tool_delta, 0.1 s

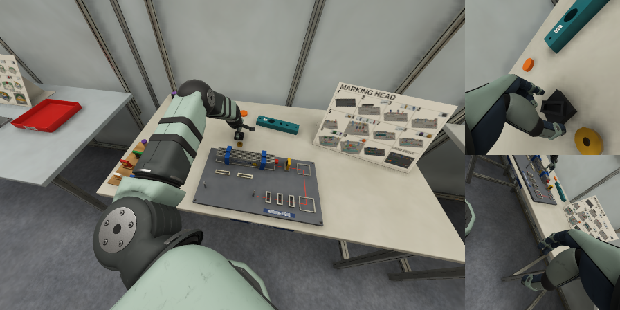R 542 470 -182, 0 100 0, -26 0 97, 51, tips 12 8 104, 20 71 105, 5 71 105, -8 34 56. L 33 621 641, 0 100 0, -19 0 -98, 42, tips 12 -2 104, 13 -77 107, 5 -36 62, -8 -34 55. Base. Head 40 52. Camera 653, 0 78 62, 100 0 0

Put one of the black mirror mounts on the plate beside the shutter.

R500500500500500500501t500499500i500500500m500500500r500500500 L501499517500500500498t500497500i500496498m500500500r500500500 B500500500
